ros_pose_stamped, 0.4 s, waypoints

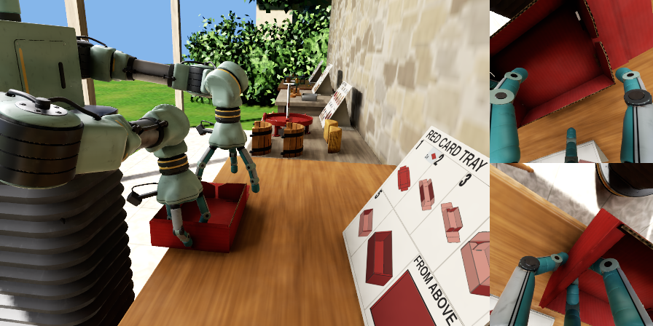R 467 -121 804, 18 -5 -98, 0 100 -5, 4, tips 0 -14 144, 6 6 141, -5 6 141. L 521 45 877, 1 1 -100, 0 100 1, 142, tips 0 81 146, 70 -40 146, -70 -41 146. Base. Camera 666 -746 1187, -13 94 -31, 99 14 1
right_pose: {position: {x: 0.4674, y: -0.1209, z: 0.8045}, orientation: {x: -0.004, y: 0.995, z: -0.023, w: 0.092}}
right_gripper: {position: 0.0036}
right_thumb: {thumb_x: 0.0000, thumb_y: -0.0135, thumb_z: 0.1442}
right_index: {index_x: 0.0056, index_y: 0.0061, index_z: 0.1411}
right_middle: {middle_x: -0.0049, middle_y: 0.0059, middle_z: 0.1411}
left_pose: {position: {x: 0.5211, y: 0.0453, z: 0.8770}, orientation: {x: -0.001, y: 1.000, z: 0.005, w: 0.007}}
left_gripper: {position: 0.1421}
left_thumb: {thumb_x: 0.0000, thumb_y: 0.0809, thumb_z: 0.1462}
left_index: {index_x: 0.0695, index_y: -0.0398, index_z: 0.1461}
left_middle: {middle_x: -0.0703, middle_y: -0.0406, middle_z: 0.1459}
base: {forward: 0.0000, left: 0.0000, turn_left: 0.000}

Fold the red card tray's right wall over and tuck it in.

right_pose: {position: {x: 0.4675, y: -0.1213, z: 0.8031}, orientation: {x: -0.002, y: 0.994, z: -0.025, w: 0.102}}
right_gripper: {position: 0.0170}
right_thumb: {thumb_x: 0.0000, thumb_y: 0.0105, thumb_z: 0.1281}
right_index: {index_x: -0.0161, index_y: -0.0093, index_z: 0.1215}
right_middle: {middle_x: 0.0169, middle_y: -0.0095, middle_z: 0.1209}
left_pose: {position: {x: 0.5541, y: -0.0105, z: 0.8864}, orientation: {x: -0.001, y: 1.000, z: 0.009, w: 0.017}}
left_gripper: {position: 0.1156}
left_thumb: {thumb_x: 0.0000, thumb_y: 0.0717, thumb_z: 0.1468}
left_index: {index_x: 0.0524, index_y: -0.0304, index_z: 0.1465}
left_middle: {middle_x: -0.0537, middle_y: -0.0307, middle_z: 0.1468}
base: {forward: 0.0000, left: 0.0001, turn_left: 0.000}
